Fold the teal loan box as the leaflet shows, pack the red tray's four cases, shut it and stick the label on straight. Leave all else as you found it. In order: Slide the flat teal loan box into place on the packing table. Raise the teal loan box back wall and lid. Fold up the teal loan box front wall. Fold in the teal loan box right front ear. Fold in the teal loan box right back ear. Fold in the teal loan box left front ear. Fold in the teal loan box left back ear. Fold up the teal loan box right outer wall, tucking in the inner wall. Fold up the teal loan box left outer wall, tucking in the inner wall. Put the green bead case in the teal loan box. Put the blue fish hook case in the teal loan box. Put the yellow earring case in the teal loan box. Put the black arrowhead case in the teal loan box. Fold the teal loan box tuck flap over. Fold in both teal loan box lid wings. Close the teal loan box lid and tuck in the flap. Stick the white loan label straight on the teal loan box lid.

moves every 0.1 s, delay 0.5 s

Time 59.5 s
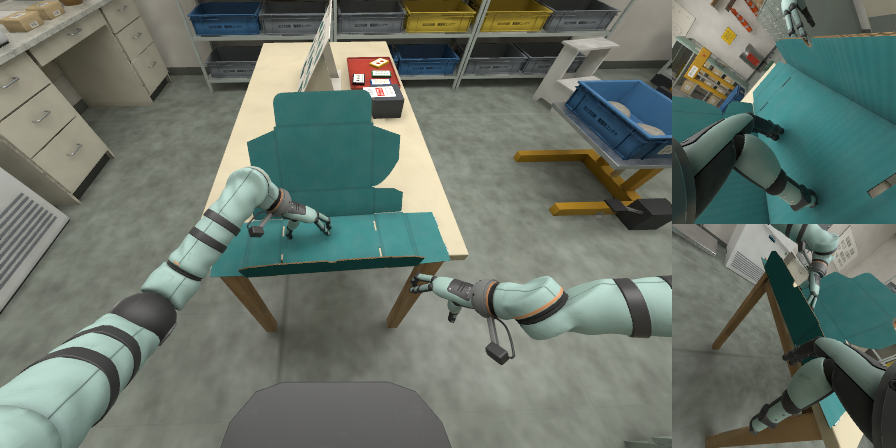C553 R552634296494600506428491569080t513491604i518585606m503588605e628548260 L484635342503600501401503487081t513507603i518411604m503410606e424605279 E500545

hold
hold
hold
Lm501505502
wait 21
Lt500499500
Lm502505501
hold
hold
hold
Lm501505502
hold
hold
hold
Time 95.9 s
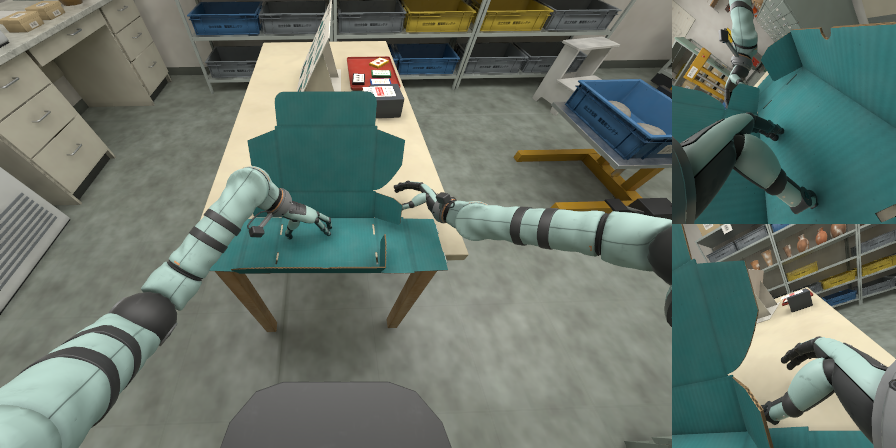C554 R539625361412544520528512595065t512501605i518579605m504579605e608562285 L484635341503600501401503487081t513508602i518411604m503411605e423605279 E500545

R477500502499497500500t501510500i500492500m500492500 L497511498
R481501503500497500500t500512500i500489500m500488500 Lt503499500
R485502503500497500500t500512500i500488500m500488500 Lm501509502
R489502502t500498500i500489500m500488500
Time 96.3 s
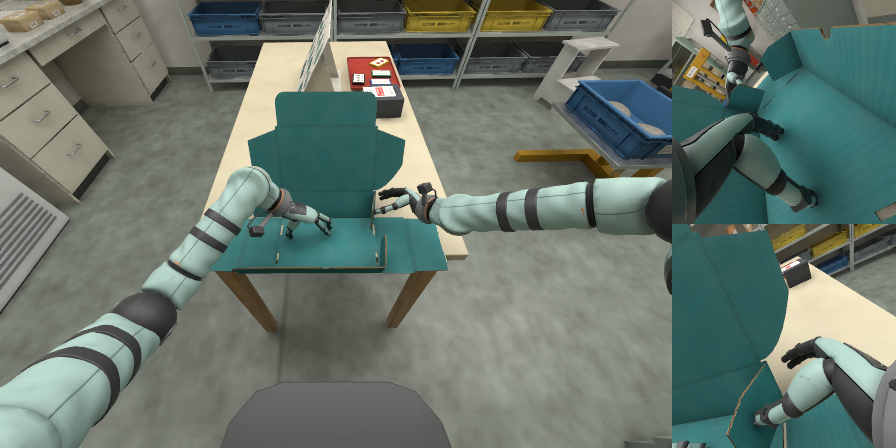C554 R527625358411544512528531591069t512497604i518579605m504579605e600553293 L484635341503600501401503487081t514507602i518411604m503410605e424605279 E500545

R493501502i500488500m500489500
R494501502t501507499i500498499m500500499
R495501502t501512499i500502499m500503499
Rt501516498i500500499m500500499
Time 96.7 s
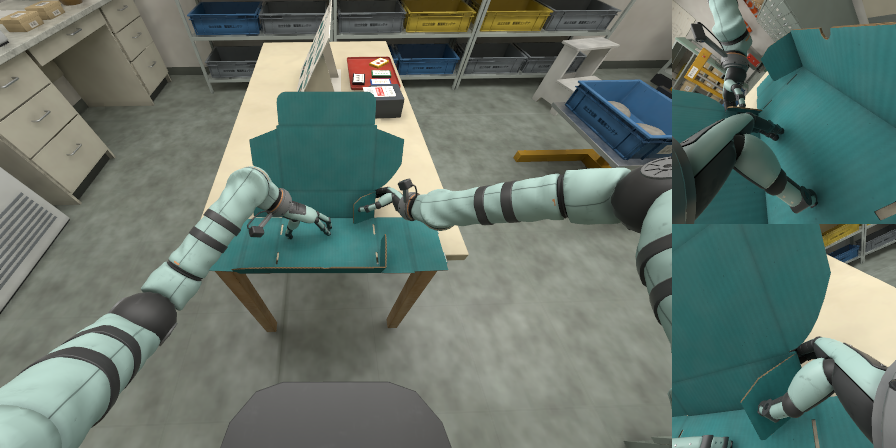C554 R519626359410544508523533592044t512510604i518567605m504566606e594554297 L484635341503600502401503487081t514508602i518411604m504410605e424605279 E500545

Rt500511499i500497500
Rt500506500i500494500m500497500
Rt500504500i500493499m500496500
Rt500505499i500493499m500496500
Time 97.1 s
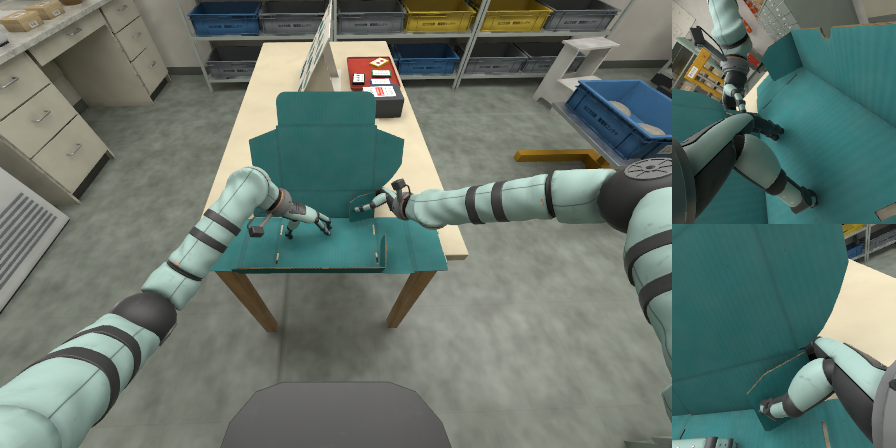C554 R516627360410543507523533592035t513513604i518561605m504561605e592555297 L484635341503600502401503487081t514508602i518411604m504410605e423605279 E500545

Rt500508498i500494499m500495499
Rt500509498i500495499m500496499 Lm500509502
Rt500509498i500496499m500496499
Rt500507499i500494499m500496500
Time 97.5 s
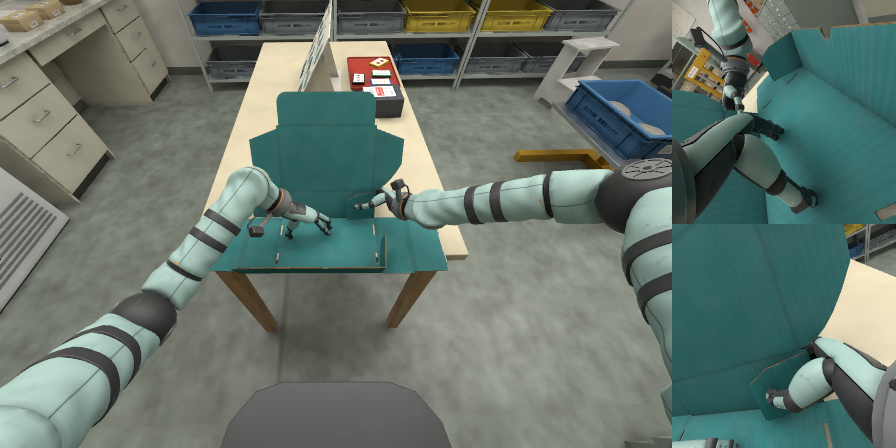C554 R516627360410543508523533592022t513522604i518556604m504558605e592555297 L484635341503600502401503487081t514508602i518411604m504410605e424605279 E500545

Rt501506499i500493499m500496500
Rt501507498i500493498m500496499
Rt501509497i499492497m500495498
Rt500506498i499494498m500496499
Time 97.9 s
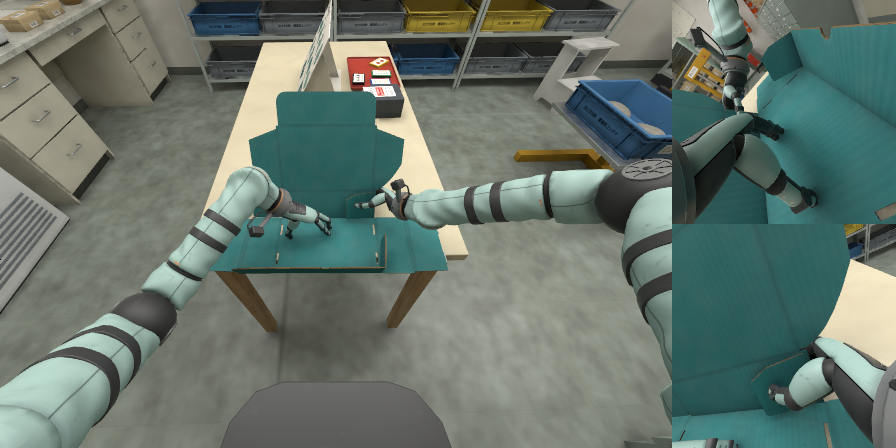C554 R516627360410543508523533592010t513529602i518551604m504552604e592555297 L484635341503600501401503487081t514508602i518411604m503410605e424605279 E500545

Rt500502500i500497500m500498500
Rt500499501i500498500m500499500 Lm501508502
Rt500497501i500499500
Rm500499500
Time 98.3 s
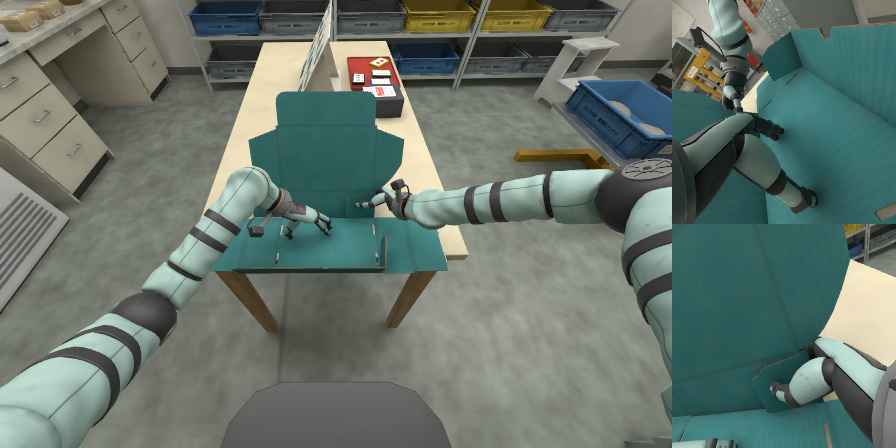C554 R516627360410543508523532592006t513530603i518550605m504550604e592555297 L484635341503600501401503487081t514508602i518411604m503411605e423605279 E500545

Rt500497501i500501500
Rm500501500
Rt500498500
hold
Rt500499500
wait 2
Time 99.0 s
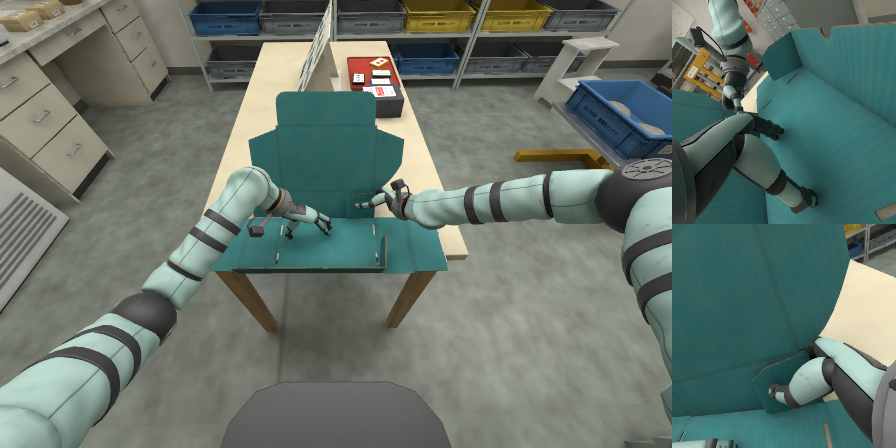C554 R516627360410543508524532592011t513526604i518551605m504550605e592555297 L484635341503600501401503487081t514508602i518411604m504410605e423605279 E500545

Rt500499500 Lm500508503
Ri500501500
hold
hold
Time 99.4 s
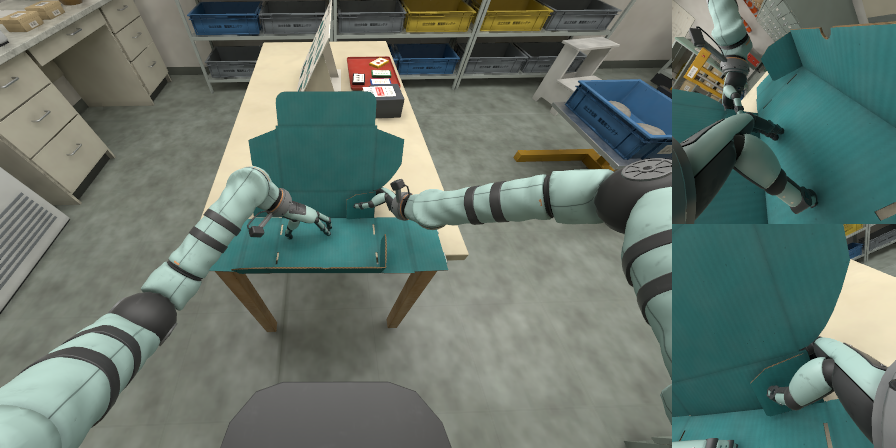C554 R516627360410543508523532592013t512525604i518551605m504551605e592555297 L484635341503600501401503487081t514508602i518411604m504410605e423605279 E500545

hold
hold
hold
hold
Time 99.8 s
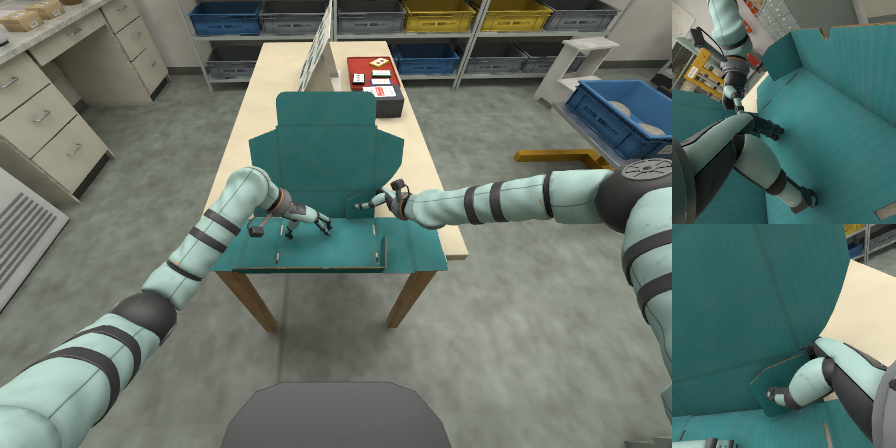C554 R516627360410543508523532592015t512524604i518552605m504551605e592555297 L484635341503600502401503487081t514507602i518411604m503410605e424605279 E500545

hold
Lm500508502
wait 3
R503497499
R507496497 Lm501508502
R511496496500501499500t500499500i500501500m500501500
R515496496500503499500m500499500
R520497498500504500500t500499500i500501500m500500499
R524497499500504500500m500498499
R527497499503502499500t500494500i500506500m500505499
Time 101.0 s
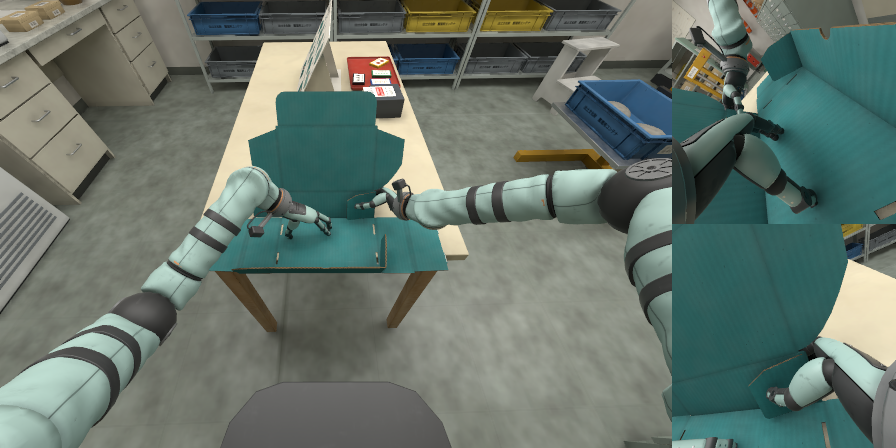C554 R518626359410543508523532592016t512523604i518553605m503552605e594555297 L484635341503600501401503487081t514507602i518411604m503410605e424605279 E500545

R528498500507501499500t500497500i500503500
R525499503511500499500t501493500i500508500m500510500
R521498505513497497500t501497500i500503500m500504500 L497509498
R516491500511492495500t501493500i500508500m500507500 L496501499498501502500
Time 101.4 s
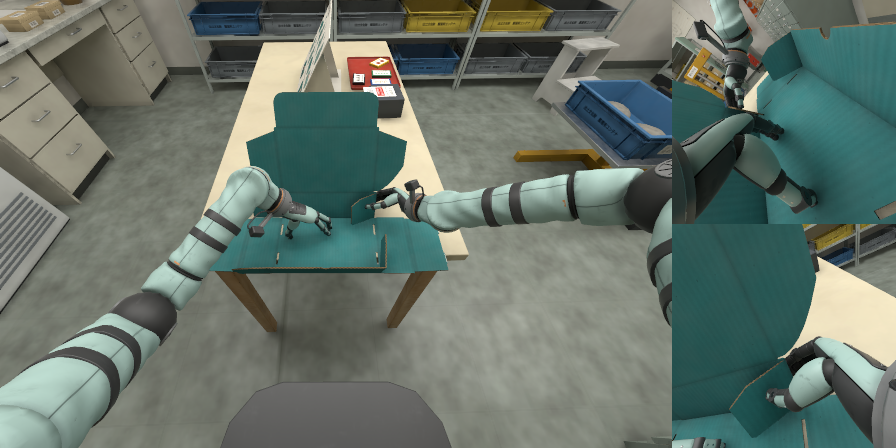C554 R527625358411544513529532590019t512522604i518554605m503554605e599552294 L484635341503600501401503487081t514507602i518411604m504410605e424605279 E500545

R510481494509488493500t500497500i500503500m500503500 L495492500e501496504
R506477490508486492500t500493500i500508500m500507500 L495483500499501502500t500502501
R503478488507485491500t500497500i500503500m500502500 L494478498500501501500t497501502i500502501m500502499
R501482489507486491500t500493500i500507500m500507500e511529478 L485483494501498500500t497503501i500501500m499495498
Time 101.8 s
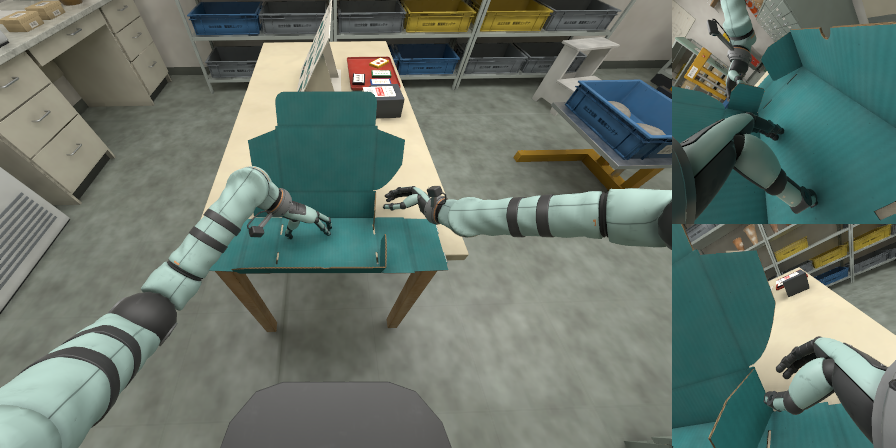C554 R538624360412544518528517594032t513516604i518561605m503562605e608558286 L484635341503600501401503487081t514507602i518411604m503410605e423605279 E500545

R498485489508486491500t500497500i500502500m500502500e505522486 L476491491500494499500t498500500i500501500
R492488490508485491500t500493500i500507500m500507500e500516494 L473496489500492498500t499501500m500495499
R490490492507485492500t500498500i500502500m500502500 L472498489500491498500t499500500m500498500
R490490492507485492500t500493500i500506500m500507500 L472498489500491498500
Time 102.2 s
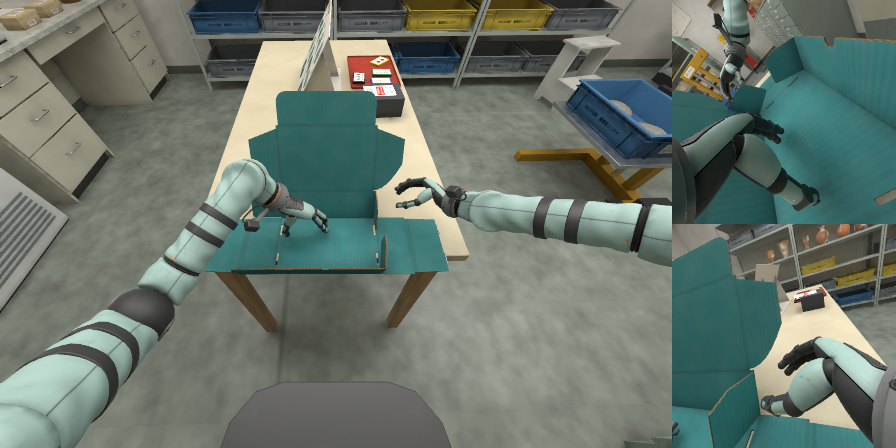C554 R542617355416554506509503600044t513510604i518568605m503567605e617562276 L482630341501600500401501489081t515509603i518411604m504418607e422602280 E500545

R490491491507486491500t500498500i500502500m500502500 L472498489500492498500
R490491490508486491500t500493500i500507500m500507500 L472497488500492499500
R490491491508485492500t500498500i500502500m500502500 L473498488500491499500m500501500e485504479
R490491491507485492500t500493500i500506500m500507500 L473498489500491498500e487505478
